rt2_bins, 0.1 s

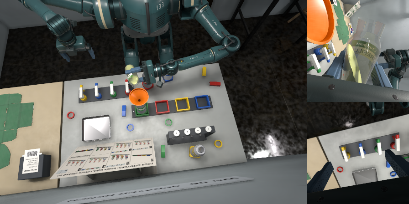R 287 -346 286, 0 0 -100, 0 100 0, 110. L 405 -124 252, 8 -99 -6, -40 -9 91, 49. Base. Camera 826 -50 1021, -34 3 -94, 13 99 -1

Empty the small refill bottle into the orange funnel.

0 128 128 128 128 128 128 0 129 128 128 128 132 128 162 128 128 128
